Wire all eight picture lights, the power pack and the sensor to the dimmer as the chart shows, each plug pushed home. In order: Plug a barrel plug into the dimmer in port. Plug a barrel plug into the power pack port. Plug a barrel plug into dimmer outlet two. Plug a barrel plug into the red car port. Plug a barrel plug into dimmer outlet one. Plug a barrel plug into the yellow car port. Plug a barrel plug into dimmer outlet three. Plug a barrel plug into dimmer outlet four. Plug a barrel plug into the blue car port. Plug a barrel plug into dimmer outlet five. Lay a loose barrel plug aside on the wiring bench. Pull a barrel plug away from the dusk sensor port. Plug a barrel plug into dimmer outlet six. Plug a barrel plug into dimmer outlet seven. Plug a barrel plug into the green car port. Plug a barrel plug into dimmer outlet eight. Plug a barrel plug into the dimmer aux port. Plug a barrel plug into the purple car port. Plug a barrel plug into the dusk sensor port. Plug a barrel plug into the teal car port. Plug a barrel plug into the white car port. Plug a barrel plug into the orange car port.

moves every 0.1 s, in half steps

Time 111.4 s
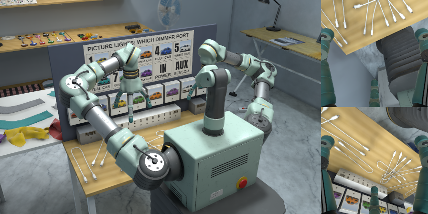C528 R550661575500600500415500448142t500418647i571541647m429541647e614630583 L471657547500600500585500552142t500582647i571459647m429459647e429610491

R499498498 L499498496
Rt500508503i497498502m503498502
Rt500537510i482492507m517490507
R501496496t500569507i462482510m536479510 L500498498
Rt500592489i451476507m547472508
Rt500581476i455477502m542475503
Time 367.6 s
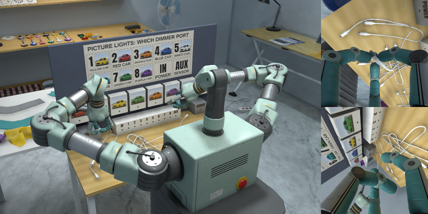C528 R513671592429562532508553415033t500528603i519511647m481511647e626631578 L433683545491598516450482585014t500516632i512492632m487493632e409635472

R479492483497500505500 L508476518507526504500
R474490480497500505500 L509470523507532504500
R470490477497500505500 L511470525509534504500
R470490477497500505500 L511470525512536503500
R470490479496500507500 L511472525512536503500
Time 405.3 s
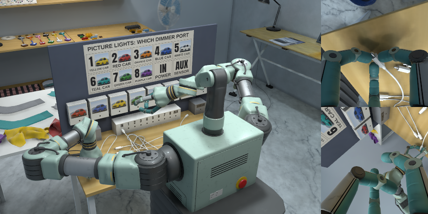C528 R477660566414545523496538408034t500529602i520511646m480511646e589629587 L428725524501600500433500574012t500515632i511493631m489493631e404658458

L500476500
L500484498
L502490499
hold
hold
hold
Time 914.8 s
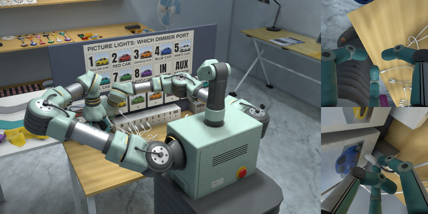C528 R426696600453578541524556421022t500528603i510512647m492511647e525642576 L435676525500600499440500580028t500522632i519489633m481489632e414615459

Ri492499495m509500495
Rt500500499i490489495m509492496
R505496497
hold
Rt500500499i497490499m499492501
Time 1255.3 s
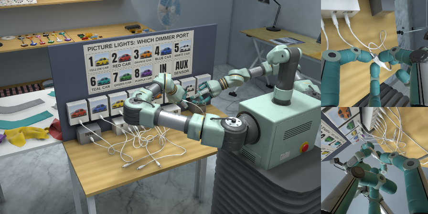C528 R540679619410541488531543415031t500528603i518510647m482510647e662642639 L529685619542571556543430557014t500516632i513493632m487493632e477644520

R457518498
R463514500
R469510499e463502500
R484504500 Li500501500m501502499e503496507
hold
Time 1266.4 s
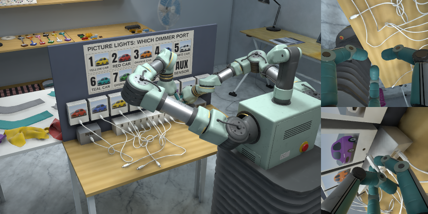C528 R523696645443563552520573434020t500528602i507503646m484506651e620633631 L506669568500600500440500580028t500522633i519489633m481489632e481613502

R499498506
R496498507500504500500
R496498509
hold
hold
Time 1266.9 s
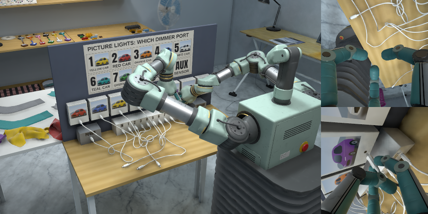C528 R521697647444563553519573434019t500528603i507503646m484506651e619634631 L506669568500600500440500580028t500522633i519489633m481489632e481613502

hold
hold
R500498502
R499498506
R498498508
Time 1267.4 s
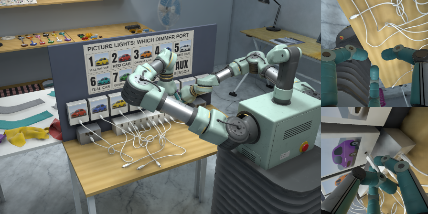C528 R521697648444563553519573434020t500528602i507503646m484506651e619634631 L506669568500600500440500580028t500522633i519489633m481489632e481613502

R499496506
R501496504
R501496506
R500496508
R500496508
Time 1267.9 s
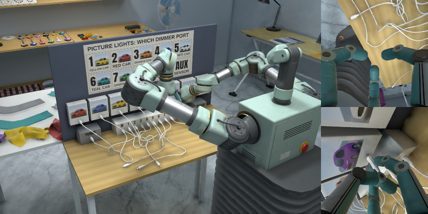C528 R520697649444563553519573434020t500528603i506504646m484507651e619635631 L506669568500600500440500580028t500522633i519489633m481489632e481613502

R500496508502502500500
R500498510
hold
hold
R501496504
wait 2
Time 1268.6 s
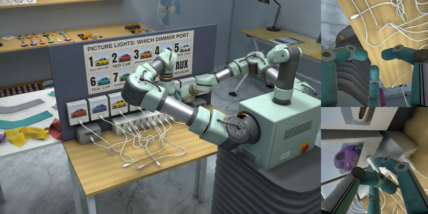C528 R520697650444563554519573434020t500528602i505505646m483508651e618635630 L506669568500600500440500580028t500522633i519489633m481489632e481613502

Rt500500499i505503500m497505500
Rm497506500
Rt500500501m498507499
Rt500500501i505503500m497505500
Rt500499498i505502500m495502500
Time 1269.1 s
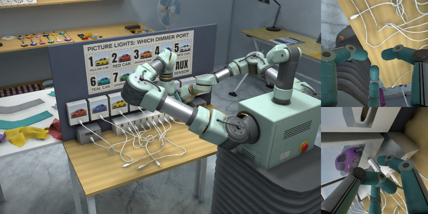C528 R520697651444563554519573434029t500528603i511508646m480515651e618635631 L505669568500600500440500580028t500522633i519489633m481489632e481613502

Rt500499498i506502500m497499499
Rt500499498i506502501m498498499
Rt500500498m501498498
Rt500500499i503501501m502498498
Rm502498498
Rt500500501m503498497
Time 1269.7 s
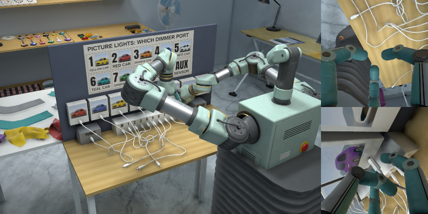C528 R520697650444563554519573434032t500528599i518510647m480512648e618635630 L506669568500600500440500580028t500522633i519489633m481489632e481613502

Rt500501502m502498498
Rt500501503
hold
hold
R503496495493502496500
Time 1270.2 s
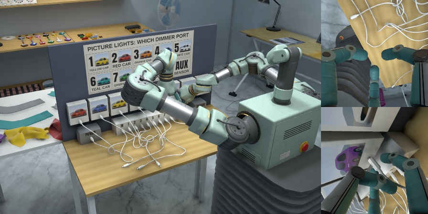C528 R520697650444563554519573434031t500529602i518510647m481511647e618635630 L506669568500600500440500580028t500522633i519489633m481489632e481613502

R504496491487502493500
R503494486483502492500
R504496484482504490500
R504496484482504490500
R505496487484504490500
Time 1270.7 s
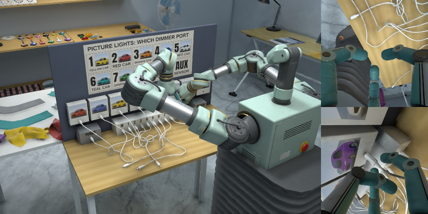C528 R520697647451573547522562425031t500529602i518510647m481510647e617633629 L506669568500600500440500580028t500522633i519489633m481489632e481613502

R504496491489502495500
hold
R504498499498500500500
R504498499
hold
hold
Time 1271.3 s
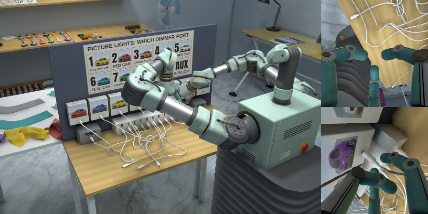C528 R521697646452576544522559422031t500529602i518510647m481510647e616633629 L506669568500600500440500580028t500522633i519489633m481489632e481613502

hold
R502496499
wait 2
Ri491495500m509495500
Ri491495501m509495501
Ri490494500m510495500
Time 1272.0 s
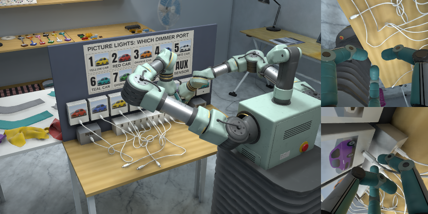C528 R521697646452576544522559422022t500529602i512507648m488507648e616632629 L506669568500600500440500580028t500522633i519489633m481489632e481613502

Rm507496499
Ri494496498m504498499
Ri493495497m505497498
Ri490495495m508496497
Ri489494494m511496496
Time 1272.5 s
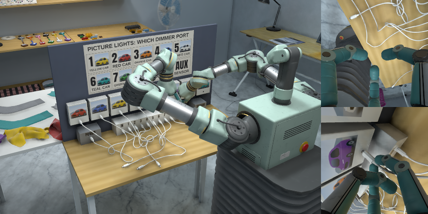C528 R521697646452576544522559422017t500528603i509504648m490504648e616632629 L506669568500600500440500580028t500522633i519489633m481489632e481613502

Rt500500499i488495493m513496495
Ri486495492m515496494
Ri485496491m516497492
hold
R503496503
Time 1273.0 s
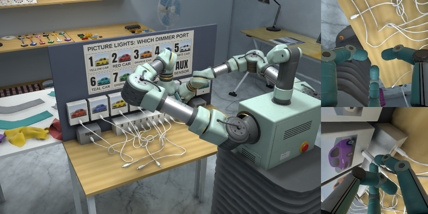C528 R521697646452576544523559422015t500529602i509503647m492503647e616632629 L506669568500600500440500580028t500522633i519489633m481489632e481613502

hold
R503494503
R501494502
R501492502
hold
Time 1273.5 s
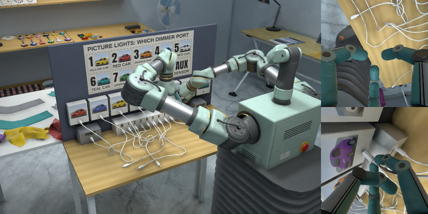C528 R521696646452576544523559422015t500528602i509503647m492503647e616632629 L506669568500600500440500580028t500522633i519489633m481489632e481613502

R501494506
R498496510
hold
hold
hold
R500498508
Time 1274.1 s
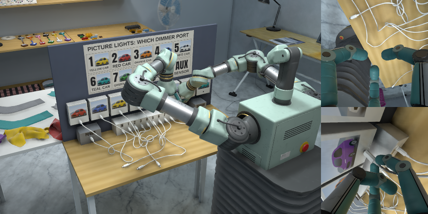C528 R520696646452576544523559422016t500529602i510505647m493505648e616632629 L506669568500600500440500580028t500522633i519489633m481489632e481613502

R500496510
R499496512
R499494512
R497496514
R497496514t500500499i496497499m501497498
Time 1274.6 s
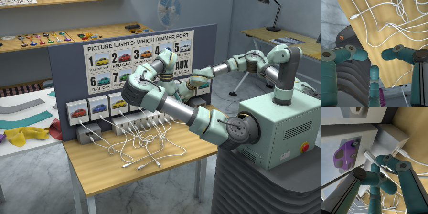C528 R520696647452576544523559422017t500528602i510506647m493506648e616633629 L506669568500600500440500580028t500522633i519489633m481489632e481613502

Ri494495498m501495497
Ri492493497m502493496
Rt500500501i489492495m504492495
Ri488490493m507491494
Ri488490492m511492494
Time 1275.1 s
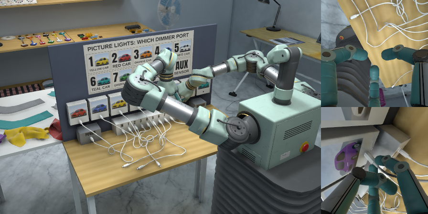C528 R520696648453576544523559422017t500529601i508504648m489503647e616633629 L506669568500600500440500580028t500522633i519489633m481489632e481613502

hold
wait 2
R500494508
R500496510
hold
R499496512i499502499m506504500
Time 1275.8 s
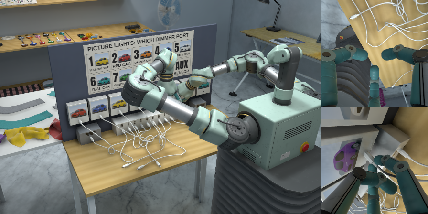C528 R520696648453577543523558422016t500529602i508503647m490502647e616633629 L506669568500600500440500580028t500522633i519489633m481489632e481613502

Ri498503498m509505500
Ri497502497m511506499
Ri493497495m512501496
Ri490492494m512495494
Ri486488492m512490492
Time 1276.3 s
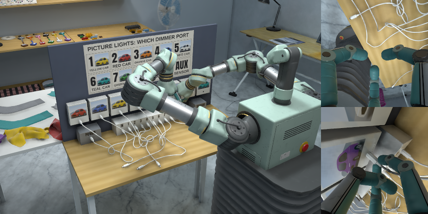C528 R519696649452576544523559422020t500528602i511508648m493509648e616633629 L505669568500600500440500580028t500522633i519489633m481489632e481613502

hold
hold
Rt500500499i493496499m500495498
Ri490496498m500494497
R503498505i488495497m501493496
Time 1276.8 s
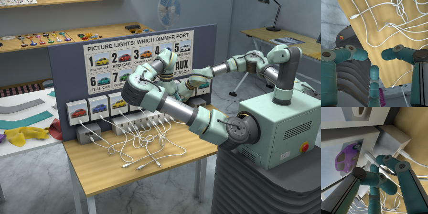C528 R520696648452576544523559422018t500528601i509506648m490506648e616633629 L506669568499600500440500580028t500522633i519489633m481489632e481613502

R504500501t500500501i486492494m504491495
R503500497i486491492m509490494
R503498495i487491490m513491493
R503496497 L502498499
hold
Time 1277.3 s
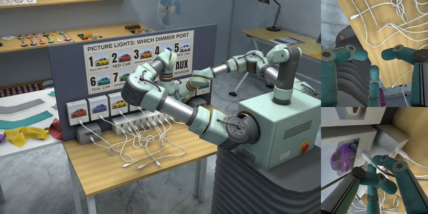C528 R520697648453576544523559422015t500528602i507500646m489500646e616633629 L505669568500600500440500580028t500522633i519489633m481489632e481613502

hold
Rt500500499i500505500m505506500
Ri500509500m509510500
Ri507508500m496509501
Ri509505499m491505499
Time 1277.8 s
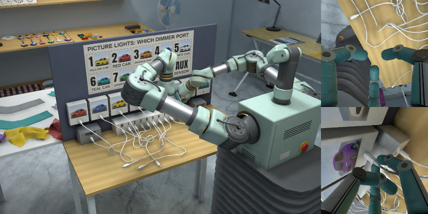C528 R520696648452576544522559422021t500529601i512508647m490508648e616633629 L506669568500600500440500580028t500522633i519489633m481489632e481613502

Ri511501499m486497499
Rt500500501i509502500m488499499
Ri503502500m496501499
Ri499502500m501504500
Rm503503500
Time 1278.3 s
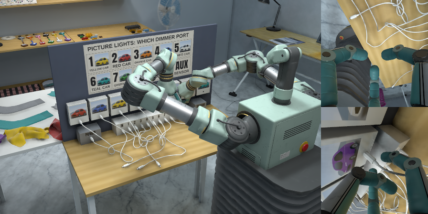C528 R520696648452576544522559422033t500529602i520510646m480509646e616633629 L506669568500600500440500580028t500522633i519489633m481489632e481613502

hold
Rm502501500
hold
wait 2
R507488497
R513474495
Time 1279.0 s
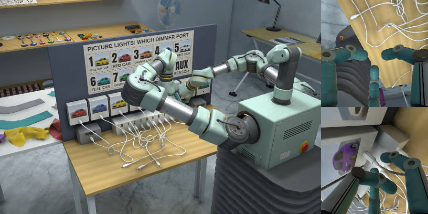C528 R520696648452576544522559422031t500528602i519510646m482510646e616633629 L506669568500600500440500580028t500522633i519489633m481489632e481613502

R520456494e515468499
R528444494
R548436499498498501500
R571434504495496503500
R591438515490494506500
